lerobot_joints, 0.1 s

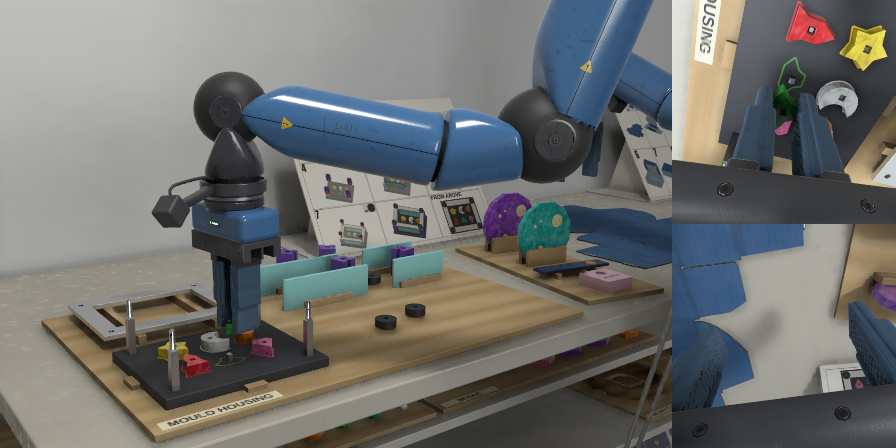R joints 8 11 104 0 -114 -8, 485 -271 141, 0 0 -100, 0 100 0, 94. L joints 50 12 89 0 -102 -137, 355 545 71, 0 -1 -100, 100 6 0, 18. Torso joints 793. Base. Camera -318 960 345, 76 -62 -21, -63 -77 1
{"right_j1.pos": 7.9, "right_j2.pos": 10.8, "right_j3.pos": 103.5, "right_j4.pos": 0.0, "right_j5.pos": -114.3, "right_j6.pos": -7.9, "right_grip.pos": 100, "left_j1.pos": 50.3, "left_j2.pos": 11.9, "left_j3.pos": 89.2, "left_j4.pos": 0.2, "left_j5.pos": -101.5, "left_j6.pos": -136.8, "left_grip.pos": 19, "t1.pos": 793.0, "forward.pos": 0.0, "left.pos": 0.0, "turn_left.pos": 0.0}

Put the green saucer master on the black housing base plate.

{"right_j1.pos": 8.0, "right_j2.pos": 10.8, "right_j3.pos": 103.5, "right_j4.pos": 0.0, "right_j5.pos": -114.3, "right_j6.pos": -7.9, "right_grip.pos": 100, "left_j1.pos": 50.4, "left_j2.pos": 12.8, "left_j3.pos": 84.9, "left_j4.pos": 0.2, "left_j5.pos": -97.6, "left_j6.pos": -144.5, "left_grip.pos": 0, "t1.pos": 793.0, "forward.pos": 0.0, "left.pos": -0.1, "turn_left.pos": 0.0}
